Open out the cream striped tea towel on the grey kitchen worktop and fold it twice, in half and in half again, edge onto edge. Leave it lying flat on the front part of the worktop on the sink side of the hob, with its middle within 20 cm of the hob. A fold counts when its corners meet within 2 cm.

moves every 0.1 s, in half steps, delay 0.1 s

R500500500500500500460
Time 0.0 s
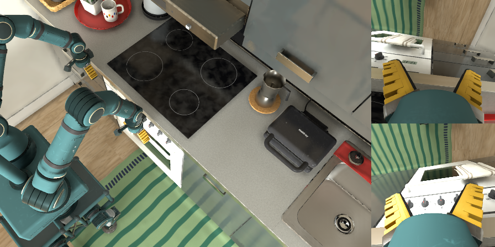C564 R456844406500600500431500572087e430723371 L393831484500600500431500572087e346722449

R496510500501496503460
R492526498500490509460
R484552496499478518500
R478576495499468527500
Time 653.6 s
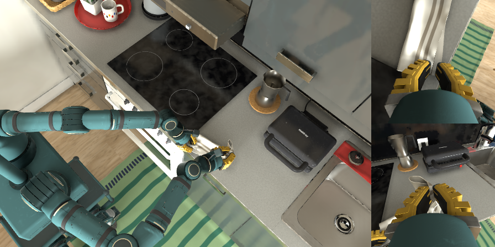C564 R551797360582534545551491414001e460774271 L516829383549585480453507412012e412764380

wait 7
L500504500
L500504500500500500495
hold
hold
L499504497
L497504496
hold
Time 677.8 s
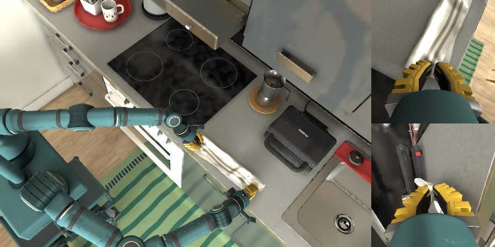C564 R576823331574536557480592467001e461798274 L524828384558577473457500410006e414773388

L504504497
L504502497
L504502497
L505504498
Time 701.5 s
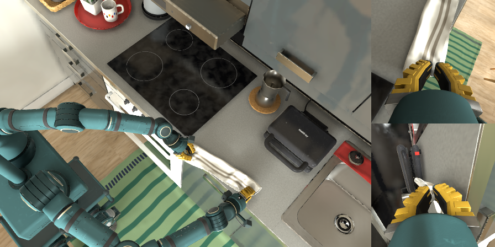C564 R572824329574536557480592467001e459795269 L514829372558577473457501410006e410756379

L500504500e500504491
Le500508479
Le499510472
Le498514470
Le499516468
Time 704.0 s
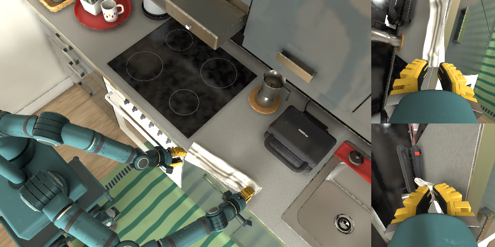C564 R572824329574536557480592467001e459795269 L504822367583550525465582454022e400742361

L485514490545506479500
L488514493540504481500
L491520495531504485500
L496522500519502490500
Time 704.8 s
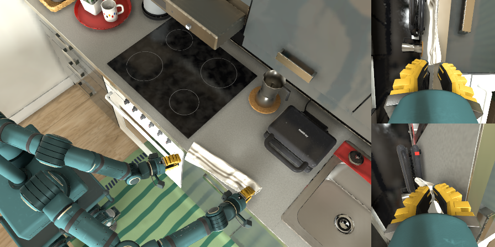C564 R572824329574536557480592467001e459795269 L501829365592521535481598492022e400755348

hold
hold
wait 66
L503504504498500508527
L504506509496502516500
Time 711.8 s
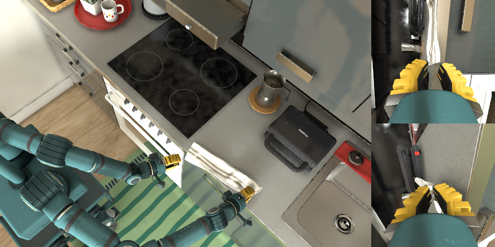C564 R572824329574536557480592467001e459795269 L501829365591521535480598492022e401755348

L508508515491502525500
L510510519487504532500e504476527
L512510520487504536500e504480527
L512510520487502536500
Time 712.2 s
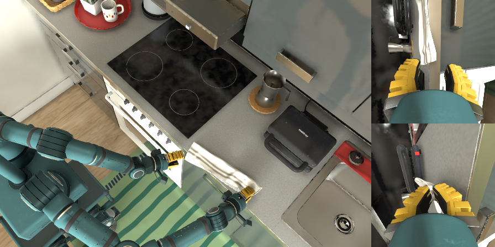C564 R572824329574536557480592467001e459795269 L503831369586540531462592486050e401752353

L513508518490502531500
L515506515492502523500e504510497
L519506510493502517500e508512506
L528504508495502513500e521508545
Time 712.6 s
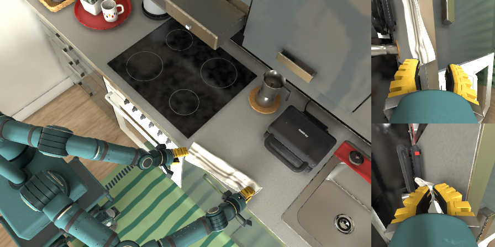C564 R572824329574536557480592467001e459795269 L505833372577558527445581481050e402751355

L535500512495500513500e531506582
L534502514496500512500e532514588
L530506512497500510500e525522572
L520510506
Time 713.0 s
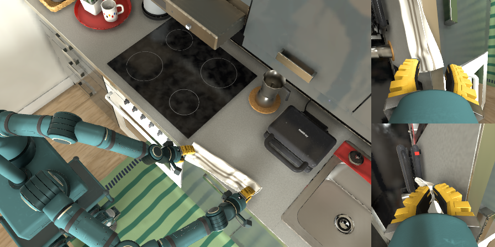C564 R572824329574536557480592467001e459795269 L512833374572565524438576479050e407753368

L509510505
L500508500
hold
L501502498499500502500
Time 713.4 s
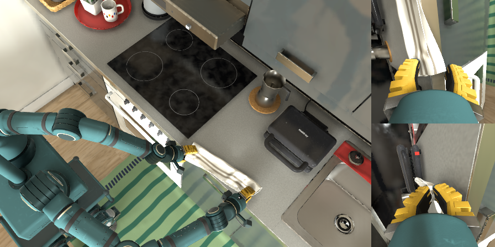C564 R572824329574536557480592467001e459795269 L514835375571566524437575478050e409757373

L500500500
hold
hold
hold
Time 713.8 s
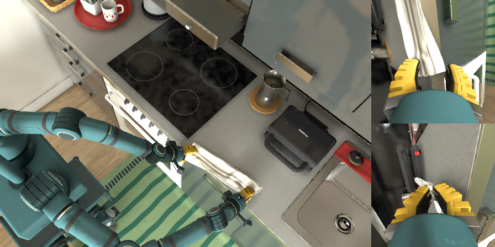C564 R572824329574536557480592467001e459795269 L514835375570567524437574478050e409757373

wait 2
L500502500
L500504500
L500506500
L500506500
L500508500
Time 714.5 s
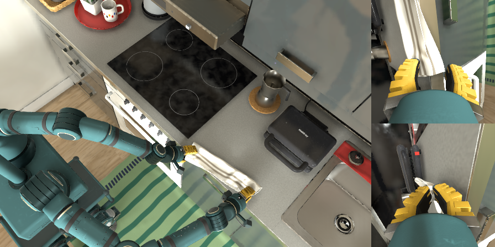C564 R572824329574536557480592467001e459795269 L514836375570567524437574478050e409757373

L500506500
L500506500
L500508500
L500500500
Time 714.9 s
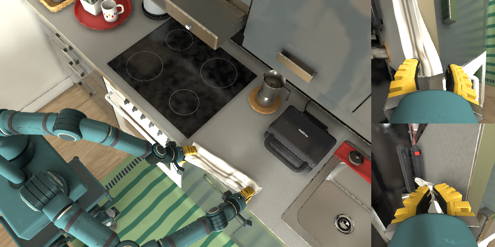C564 R572823329574536557480592467001e459795269 L514837375570567524437574478051e409758373

hold
hold
hold
hold
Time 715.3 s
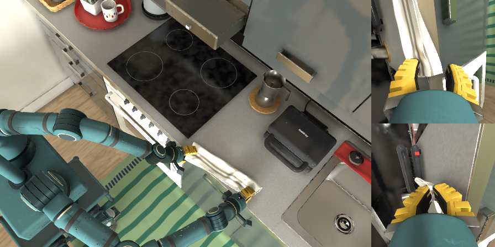C564 R572824329574536557480592467001e459795269 L514837375570567524437574478050e409758373

hold
hold
hold
hold
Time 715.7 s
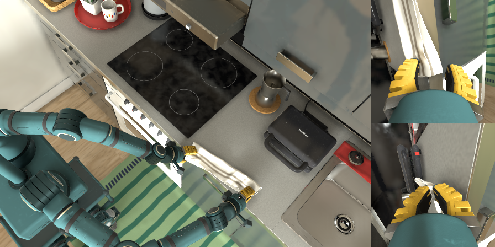C564 R572824329574536557480592467001e459795269 L514837375570567524437574478051e409758373

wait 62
L500502500
L501502498
L498504495
L493504492
L490502490
L489502487
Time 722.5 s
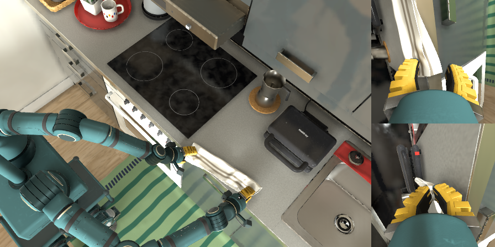C564 R572824329574536557480592467001e459795269 L513837374570567524437574478051e409758372

L491502488
L491502491
L496502495
hold
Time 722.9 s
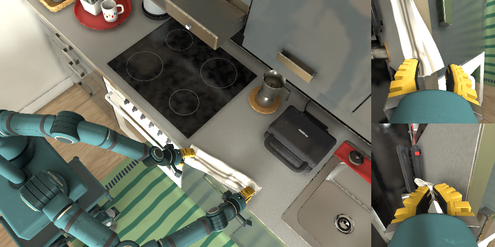C564 R572824329574536557480592467001e459795269 L511837372570567524437574478051e408756370

hold
hold
hold
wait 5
L499496497
